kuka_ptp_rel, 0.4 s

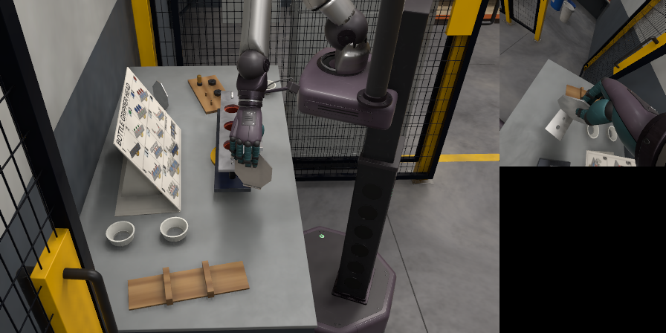R joints -14 41 50 127 -32 0 -22, 189 370 254, -1 0 -100, -24 97 0, 0, tips 15 40 124, 19 53 126, 5 52 125, -12 48 122, -28 49 110. Torso joints 859. Base. Camera -146 1282 1033, 27 -72 -63, -93 -36 0

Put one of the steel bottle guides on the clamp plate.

PTP_REL {A1 20.10, A2 10.86, A3 13.71, A4 -1.92, A5 -4.36, A6 16.27, A7 -14.16}
GRIP(0.3)
